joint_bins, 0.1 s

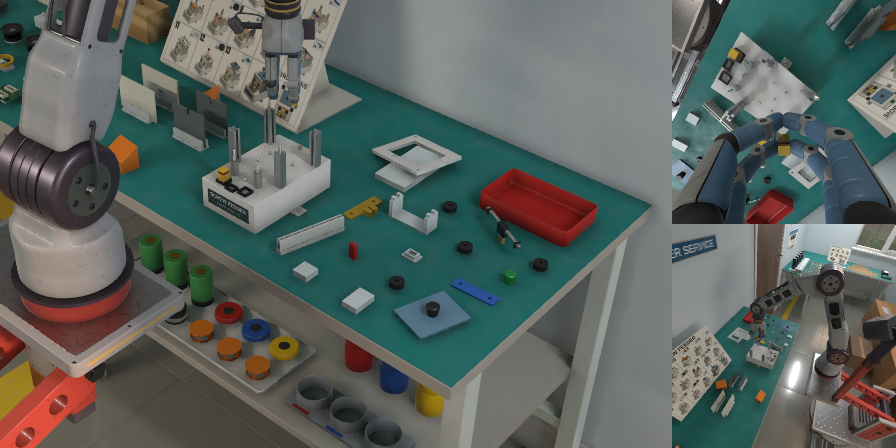R joints -4 20 112 0 47 -35, 793 34 194, 1 0 -100, 78 62 1, 0, tips 18 -6 144, 18 5 143, -18 12 146, -18 -12 146. Torso joints 355. Base. Camera -389 -1053 1100, 62 51 -59, 64 -76 2

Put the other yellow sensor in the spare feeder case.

129 125 132 128 127 113 0 128 128 128 128 128 128 128 128 128 128 128 128 128 128 128 128
